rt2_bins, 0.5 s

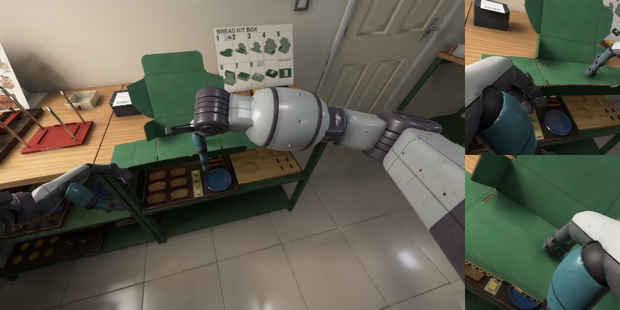R 678 -15 876, -4 6 -100, 100 5 -3, 119, tips 22 -14 152, 30 127 154, 6 130 154. L 562 219 892, -1 -74 -67, -100 1 0, 74, tips 21 -11 153, 30 -105 154, 6 -106 154. Base. Camera 231 -19 1321, 67 -16 -73, -23 -97 0

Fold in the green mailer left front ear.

0 128 128 128 128 128 128 0 128 128 128 128 128 128 128 128 128 128 125 128 128 128 128 95 128 128 128 128 128 128 128 128 128 128 128 128
